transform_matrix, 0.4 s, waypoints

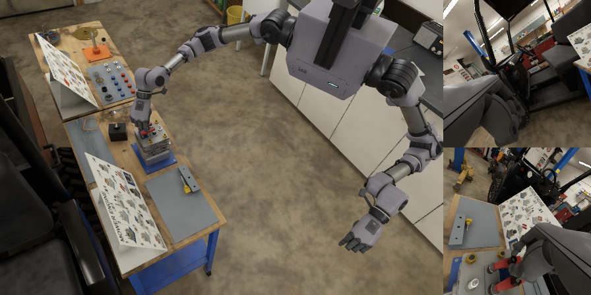R 434 -553 219, -1 0 -100, 90 44 -1, 4, tips 15 33 124, 22 60 125, 5 44 74, -11 40 66, -27 38 59. L 436 359 280, 32 -14 -94, -94 9 -34, 0, tips 21 -44 80, 20 -47 125, 5 -44 74, -11 -40 66, -27 -37 60. Base. Camera 1036 167 1256, -55 -30 -78, -57 81 9
right matrix: -0.437 0.900 -0.007 0.434 0.900 0.437 -0.004 -0.553 -0.001 -0.008 -1.000 0.219; gripper: 0.004; thumb: 0.015 0.033 0.124; index: 0.022 0.060 0.125; middle: 0.005 0.044 0.074; ring: -0.011 0.040 0.066; little: -0.027 0.038 0.059
left matrix: -0.136 -0.936 0.323 0.436 -0.985 0.094 -0.143 0.359 0.103 -0.338 -0.935 0.280; gripper: 0.000; thumb: 0.021 -0.044 0.080; index: 0.020 -0.047 0.125; middle: 0.005 -0.044 0.074; ring: -0.011 -0.040 0.066; little: -0.027 -0.037 0.060
base: 0.000 0.000 0.000

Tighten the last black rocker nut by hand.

right matrix: -0.074 0.997 -0.011 0.432 0.997 0.074 0.001 -0.553 0.001 -0.011 -1.000 0.218; gripper: 0.000; thumb: 0.016 0.044 0.121; index: 0.021 0.050 0.121; middle: 0.005 0.044 0.069; ring: -0.011 0.040 0.061; little: -0.027 0.038 0.056
left matrix: -0.136 -0.936 0.323 0.436 -0.985 0.094 -0.143 0.359 0.103 -0.338 -0.936 0.280; thumb: 0.021 -0.045 0.081; index: 0.021 -0.047 0.125
